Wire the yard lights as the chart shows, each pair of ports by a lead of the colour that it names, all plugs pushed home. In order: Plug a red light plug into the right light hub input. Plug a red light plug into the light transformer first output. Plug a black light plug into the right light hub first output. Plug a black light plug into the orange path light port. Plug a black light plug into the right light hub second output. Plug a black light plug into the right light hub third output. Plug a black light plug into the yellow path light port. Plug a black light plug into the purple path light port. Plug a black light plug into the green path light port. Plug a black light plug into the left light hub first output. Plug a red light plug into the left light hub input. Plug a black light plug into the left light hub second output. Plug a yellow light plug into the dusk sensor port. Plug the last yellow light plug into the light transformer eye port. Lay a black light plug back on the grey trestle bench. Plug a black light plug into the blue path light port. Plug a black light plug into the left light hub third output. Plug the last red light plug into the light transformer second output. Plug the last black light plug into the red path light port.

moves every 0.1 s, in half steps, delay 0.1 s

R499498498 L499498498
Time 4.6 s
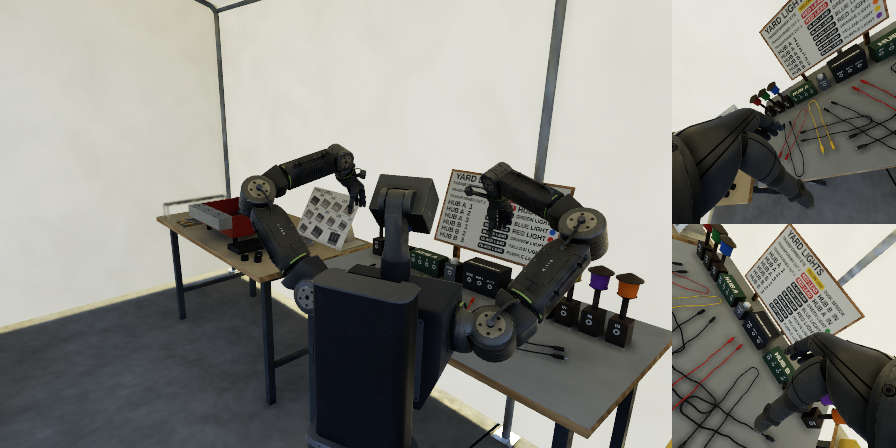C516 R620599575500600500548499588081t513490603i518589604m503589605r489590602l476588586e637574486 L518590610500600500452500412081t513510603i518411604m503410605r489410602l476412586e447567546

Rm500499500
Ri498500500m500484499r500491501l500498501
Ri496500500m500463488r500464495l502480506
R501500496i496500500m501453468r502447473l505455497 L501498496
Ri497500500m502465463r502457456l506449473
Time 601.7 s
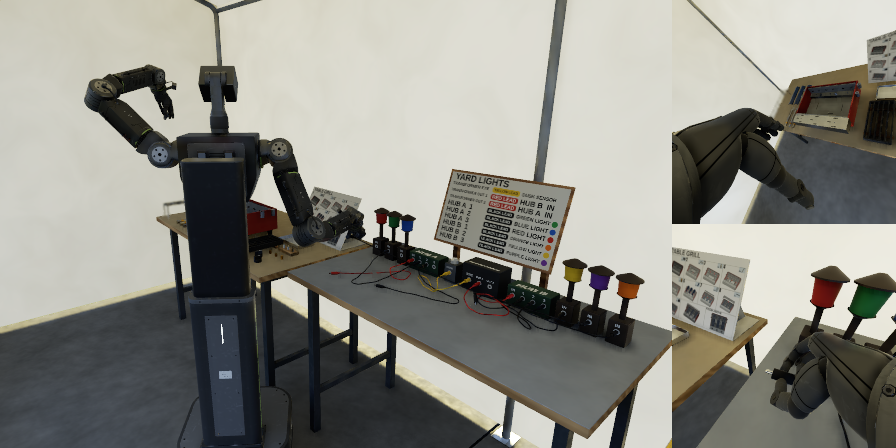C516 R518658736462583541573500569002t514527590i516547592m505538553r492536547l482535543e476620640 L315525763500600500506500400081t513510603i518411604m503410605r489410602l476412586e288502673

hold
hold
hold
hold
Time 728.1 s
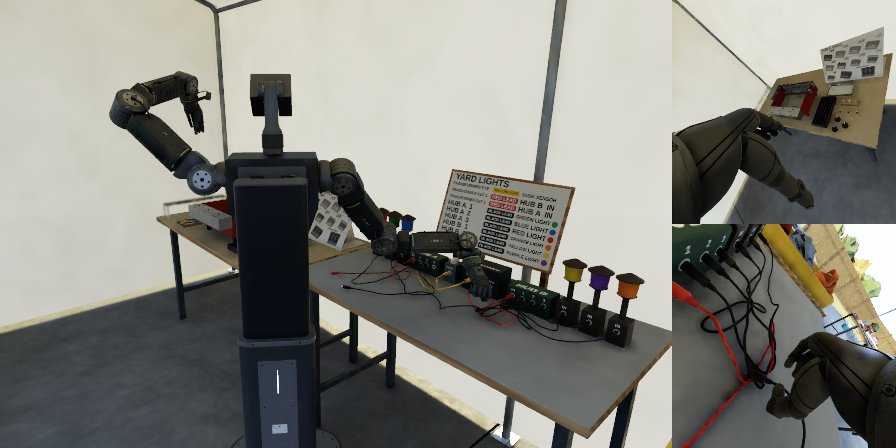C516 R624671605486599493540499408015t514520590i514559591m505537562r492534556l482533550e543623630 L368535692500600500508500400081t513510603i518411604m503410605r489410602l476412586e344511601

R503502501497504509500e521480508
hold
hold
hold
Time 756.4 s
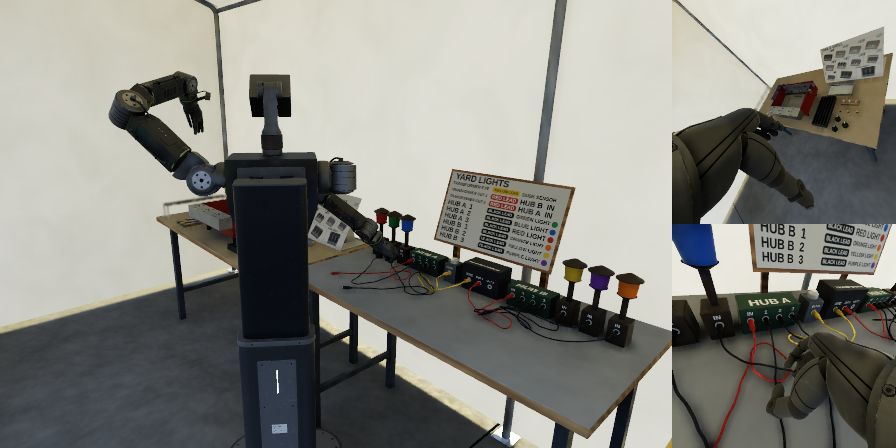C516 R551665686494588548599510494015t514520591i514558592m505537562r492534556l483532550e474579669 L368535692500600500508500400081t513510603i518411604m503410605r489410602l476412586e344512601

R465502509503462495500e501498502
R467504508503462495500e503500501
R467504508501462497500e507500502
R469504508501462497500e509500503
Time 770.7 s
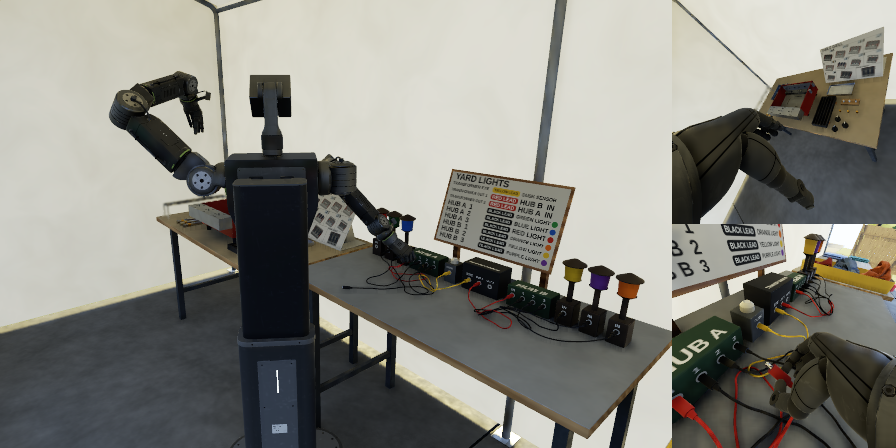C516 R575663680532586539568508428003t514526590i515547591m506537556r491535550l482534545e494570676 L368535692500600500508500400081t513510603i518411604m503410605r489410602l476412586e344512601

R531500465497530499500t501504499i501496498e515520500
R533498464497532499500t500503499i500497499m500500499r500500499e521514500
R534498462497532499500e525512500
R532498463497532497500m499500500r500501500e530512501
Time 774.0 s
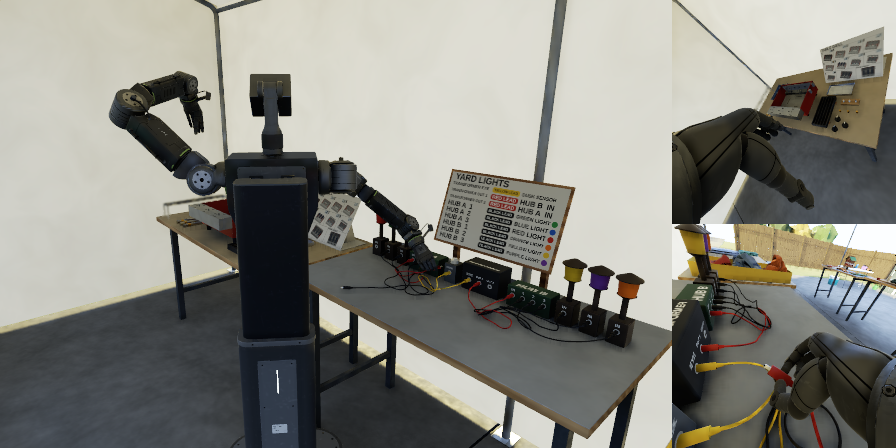C516 R597664654551586499500499400003t514526590i516547591m506537555r491535549l482534545e516581674 L368535692500600500508500400081t513510603i518411604m503410605r489410602l476412586e344512601

R507502489501518496500
R507502489499518496500
R507504489499518496500
R509504489499518496500
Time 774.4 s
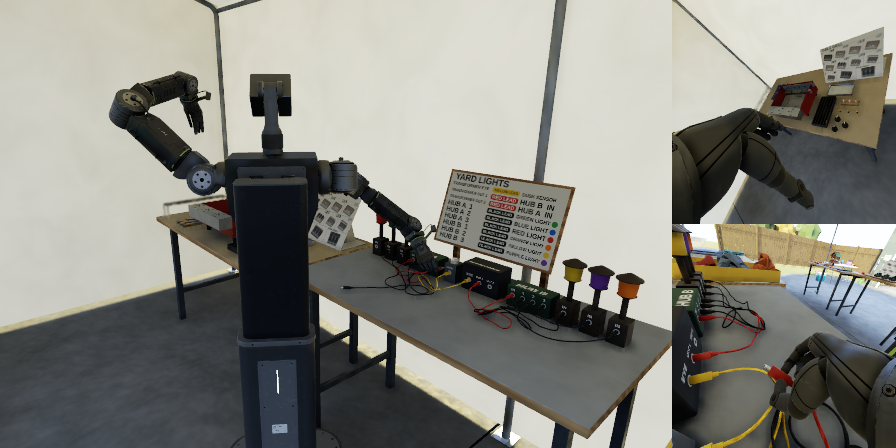C516 R599664653552585493488499401003t514526590i516547591m506537555r491535549l482534545e519584673 L368535692500600500508500400081t513510603i518411604m503410605r489410602l476412586e344512601

R511504488501516497500
R511502488501516497500
R508502487501516497500
R508502487499514498500
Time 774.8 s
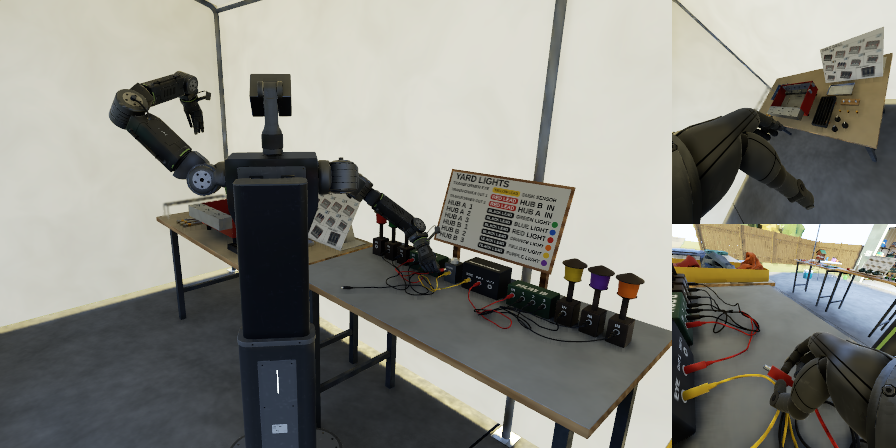C516 R601665651553584488479500402003t514526590i516547591m506537555r491535549l482534545e522585672 L368535692500600500508500400081t513510603i518411604m503410605r489410602l476412586e344512601

R511502488499514498500
R511502488499512498500
R511502488499510498500
R510502486499510498500
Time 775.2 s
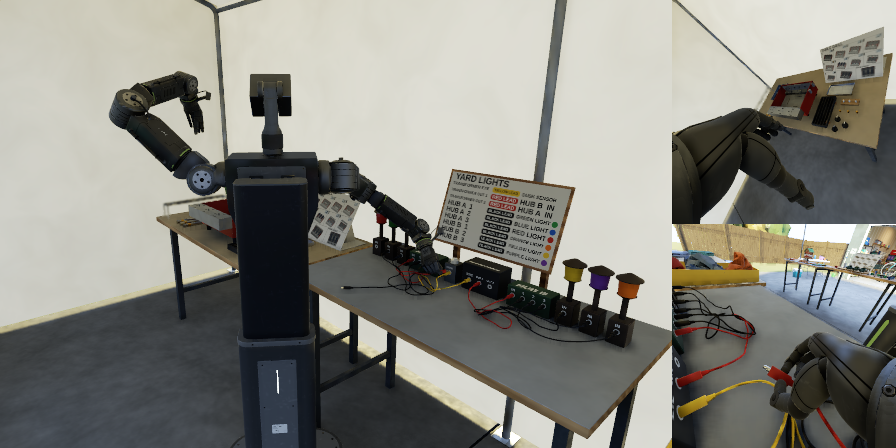C516 R602665649553583483471499404003t514526590i516547591m506537555r491535549l482534545e525587671 L368535692500600500508500400081t513510603i518411604m503410605r489410602l476412586e344512601

R511502488499508498500
R509502489499508498500
R507500489
R507500487502506499500
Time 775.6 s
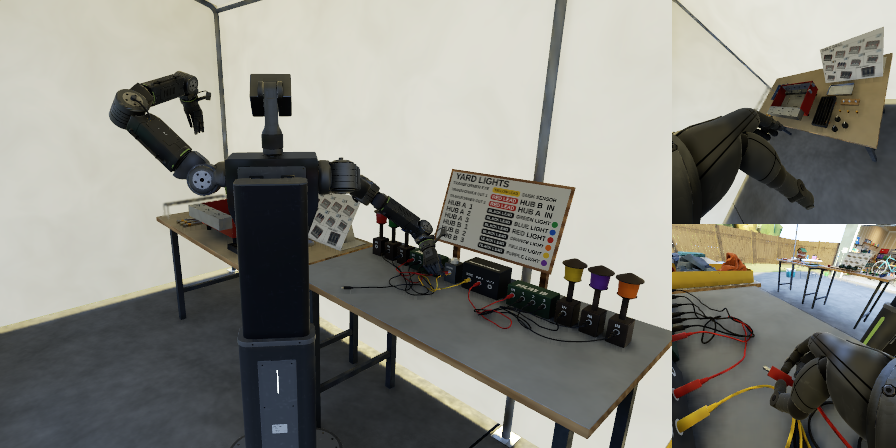C516 R604666647553583480466499406003t514526590i516547591m506537555r491535549l482534545e528588669 L368535692500600500508500400081t513510603i518411604m503410605r489410602l476412586e344512601

R507500487
R509502489500506500500t501504498i500497499
R511504488
R511502488499504498500
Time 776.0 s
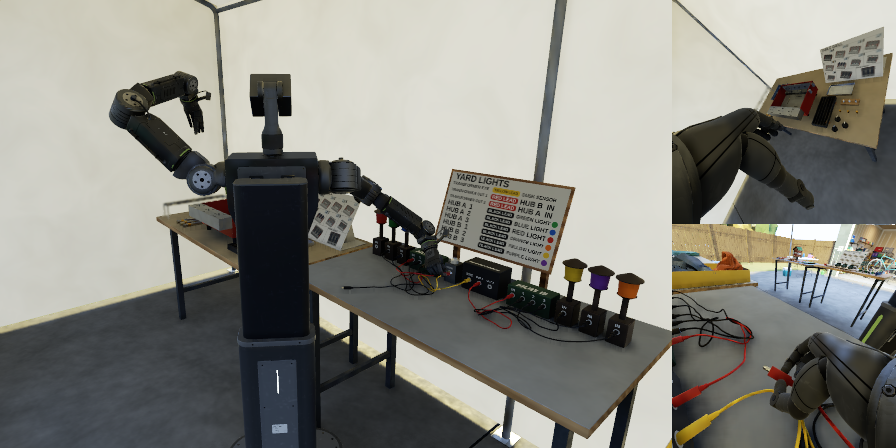C516 R605666646552583479463499407003t514526590i515547591m506537555r491535549l482534545e530589669 L368535692500600500508500400081t513510603i518411604m503410605r489410602l476412586e344512601

R510502486499504498500
R510500486500504500500
R510500486500504500500
R509498489500504500500
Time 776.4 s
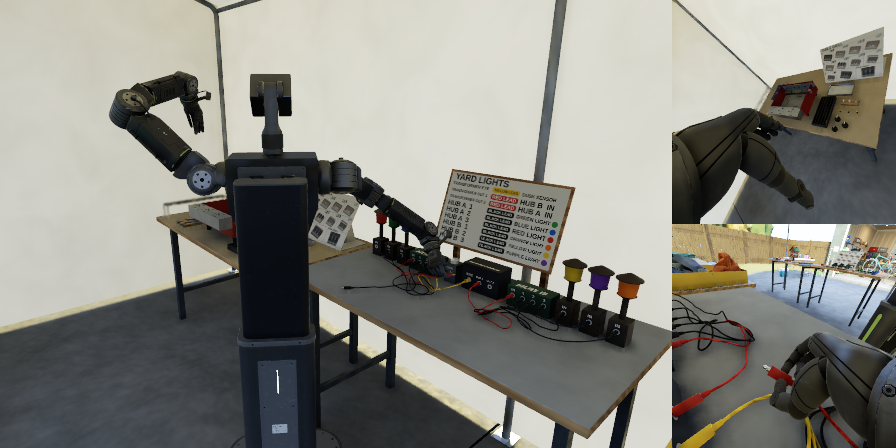C516 R607667644552582477461499408003t514526590i515547591m506537555r491535549l482534545e532590667 L368535692500600500508500400081t513510603i518411604m503410605r489410602l476412586e344512601

R509498489500504500500
R509498489500504500500
R511500488502504499500
R510498486
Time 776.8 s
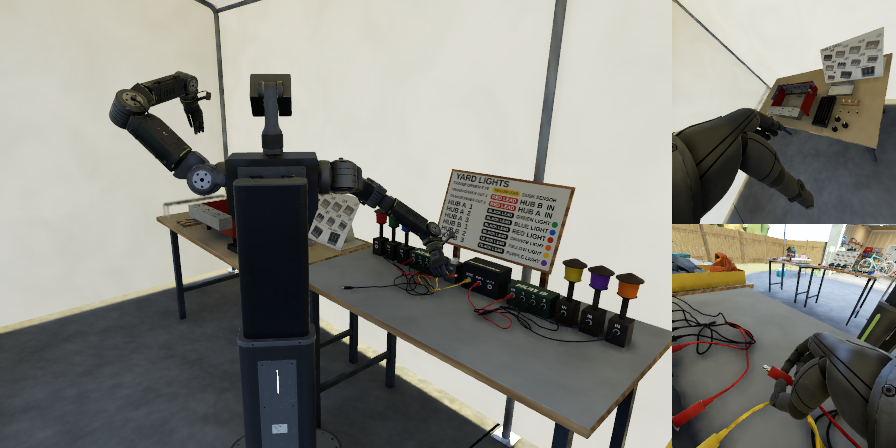C516 R609667642551582476458499409003t514526590i515547591m506537555r491535549l482534545e534590666 L368535692500600500508500400081t513510603i518411604m503410605r489410602l476412586e344512601

R510498486500504500500
R510498486
R511500488499504498500
R509500489
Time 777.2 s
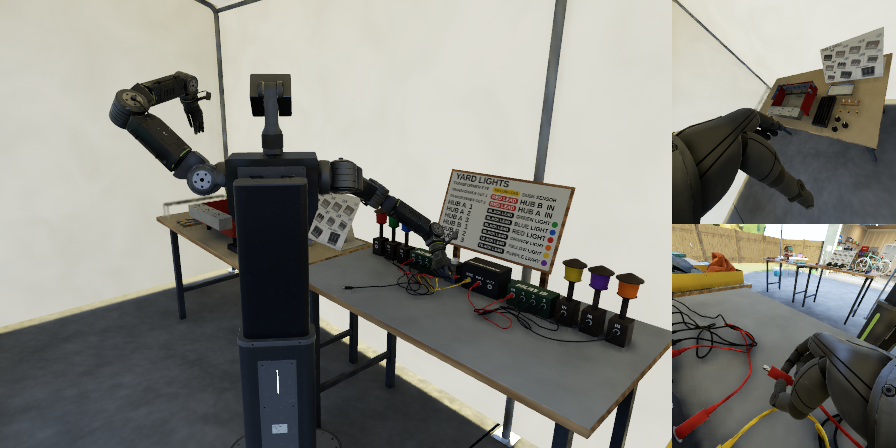C516 R611667640551582475456499410003t514526590i515547591m506537555r491535549l482534545e537591665 L368535692500600500508500400081t513510603i518411604m503410605r489410602l476412586e344512601

R509500489
R509500489500502500500
R511502488
R511502488500502500500
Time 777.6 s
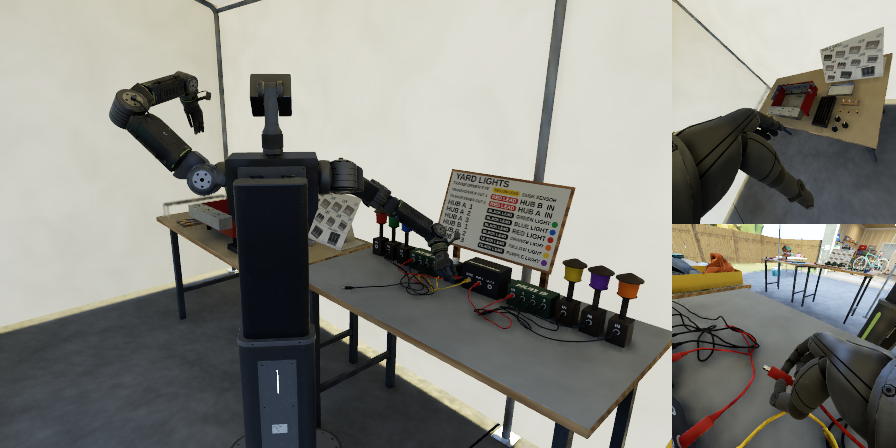C516 R613667638551582474455499411003t514526590i515547591m506537555r491535549l482534545e539592664 L368535692500600500508500400081t513510603i518411604m503410605r489410602l476412586e344512601

R510502486500502500500
R508500487
R507500487
R509500489500502500500
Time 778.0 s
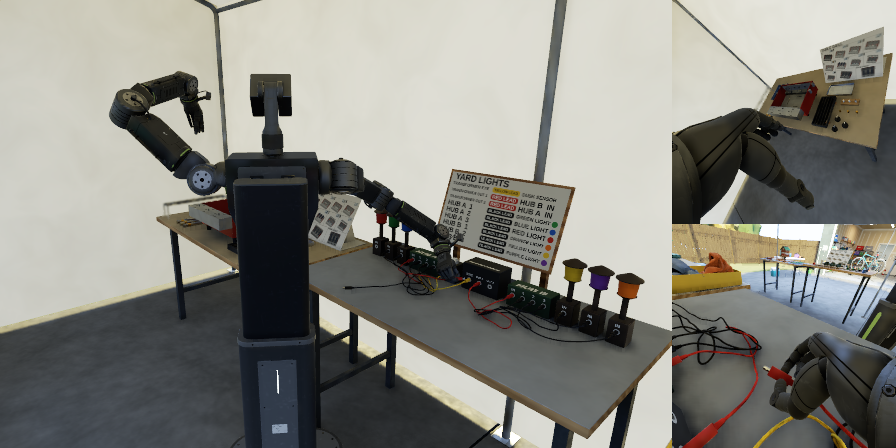C516 R614667636551582473454499411003t514526590i515547591m506537555r491535549l482534545e540592662 L368535692500600500508500400081t513510603i518411604m503410605r489410602l476412586e344512601

R509500489
R511498488
R510498486
R510498486
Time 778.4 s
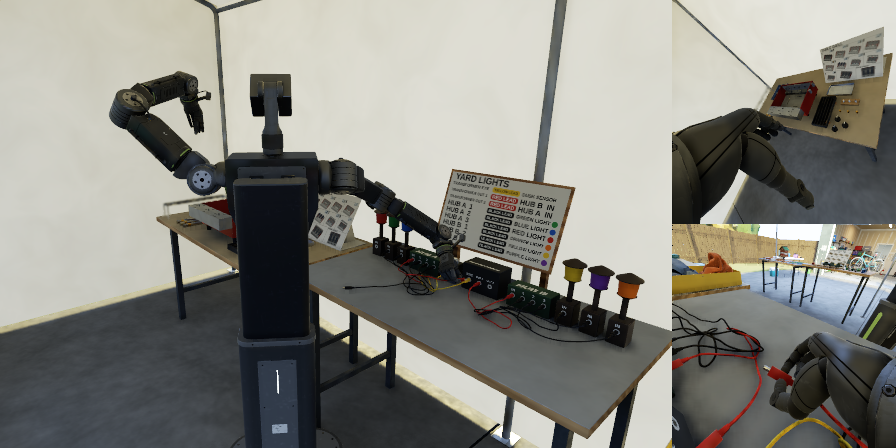C516 R616667635550582473453499412003t514526590i515547591m506537555r491535549l482534545e542593661 L368535692500600500508500400081t513510603i518411604m503410605r489410602l476412586e344512601

R509500489
R507500489
R506498492
R505498494
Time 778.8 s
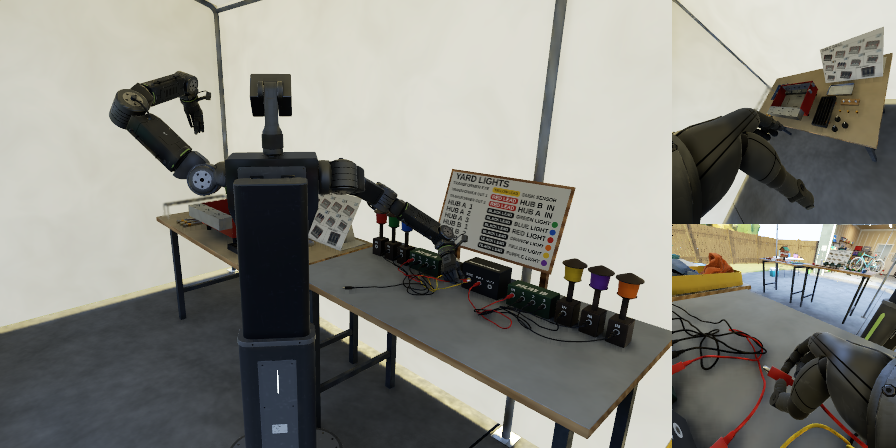C516 R618668633550582473453499412003t514526590i515547592m506537555r491535549l482534545e543593660 L368535692500600500508500400081t513510603i518411604m503410605r489410602l476412586e344512601

hold
hold
hold
hold
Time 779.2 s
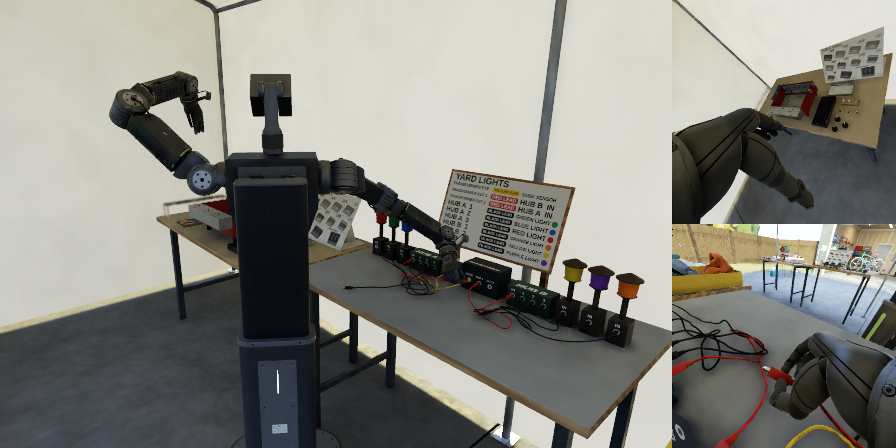C516 R618667633550582473453499412003t514526590i515547592m506537555r491535549l482534545e544593660 L368535692500600500508500400081t513510603i518411604m503410605r489410602l476412586e344512601

hold
hold
hold
hold
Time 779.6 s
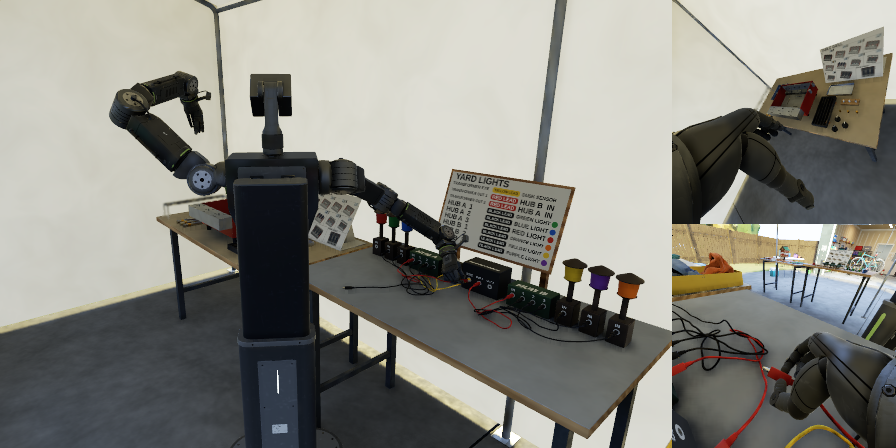C516 R618667633550582473453499412003t514526590i515547592m506537555r491535549l482534545e544593660 L368535692500600500508500400081t513510603i518411604m503410605r489410602l476412586e344512601

hold
hold
hold
Rt501502500i501496498
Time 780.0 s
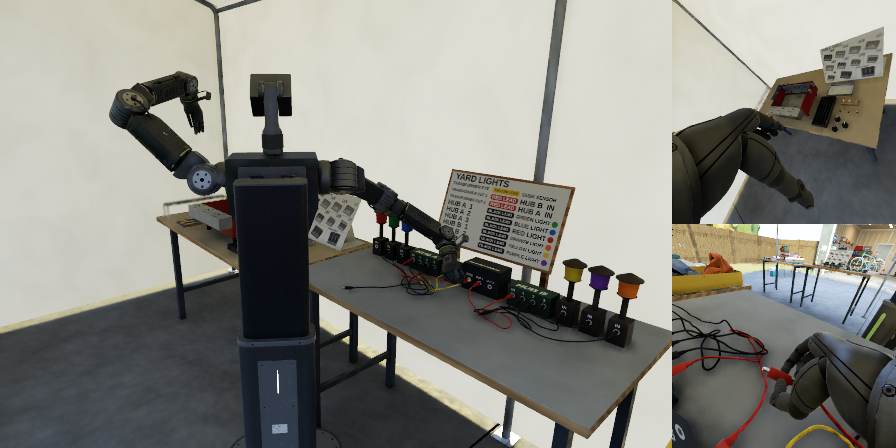C516 R618667633550582473453499412003t514527590i515547592m506537555r491535549l482534545e544593660 L368535692500600500508500400081t513510603i518411604m503410605r489410602l476412586e344512601

hold
hold
Rt500505499i501495498
hold
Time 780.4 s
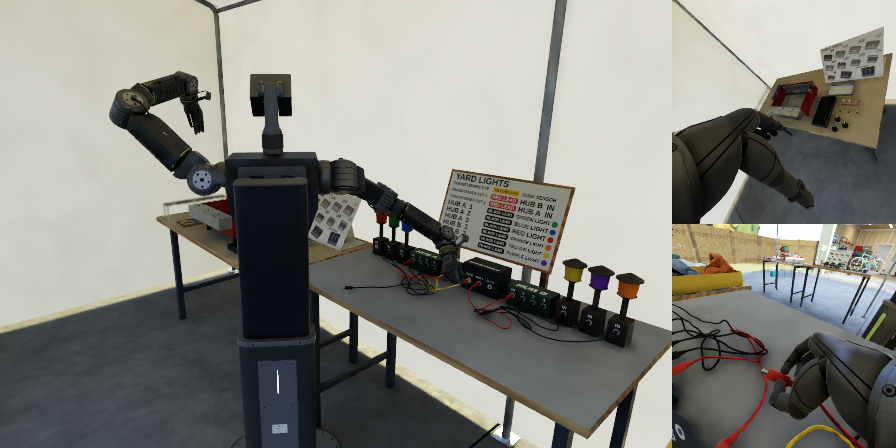C516 R618667633550582473453499412003t515526591i516547591m506537555r491535549l482534545e544593660 L368535692500600500508500400081t513510603i518411604m503410605r489410602l476412586e344512601

hold
R501498496
R502498493
R503498491
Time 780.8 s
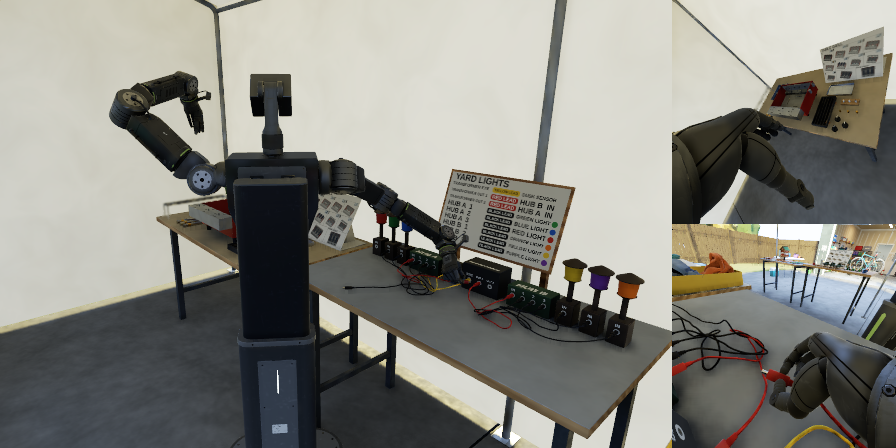C516 R618667633550582473453499412003t515526591i516547592m506537555r491535549l482534545e544593660 L368535692500600500508500400081t513510603i518411604m503410605r489410602l476412586e344512601

R505500488
R507500487
R507500487
R506498486
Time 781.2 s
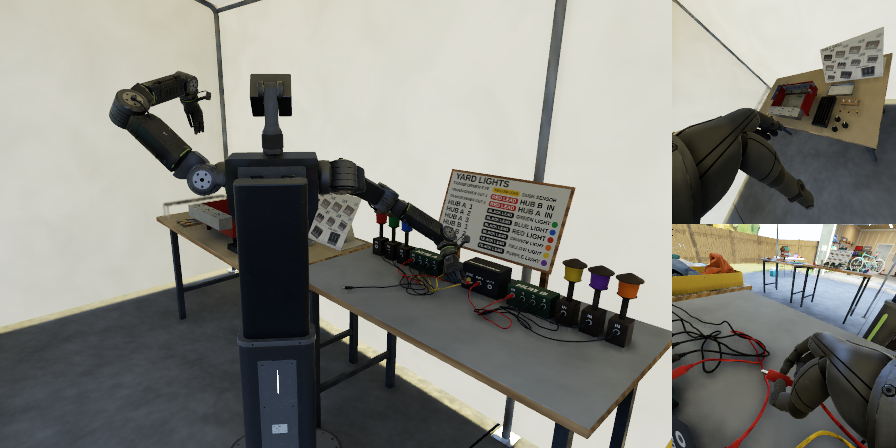C516 R619668631550582473453499412003t515526591i516546592m506537555r491535549l482534545e545593659 L368535692500600500508500400081t513510603i518411604m503410605r489410602l476412586e344512601

R506498486
R506498486
R508498487
R508498487
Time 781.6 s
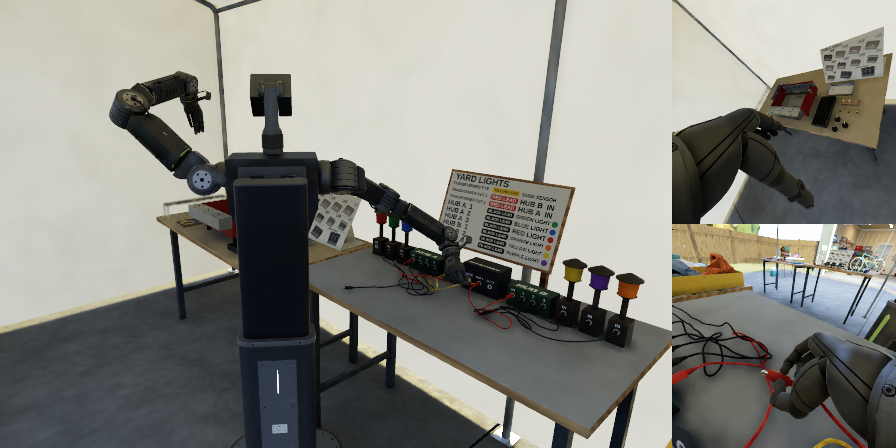C516 R621667629550582473453499412002t514526591i516546592m506537555r491535549l482534545e546594658 L368535692500600500508500400081t513510603i518411604m503410605r489410602l476412586e344512601

R508500487
R508500487
R508500487
R508500487
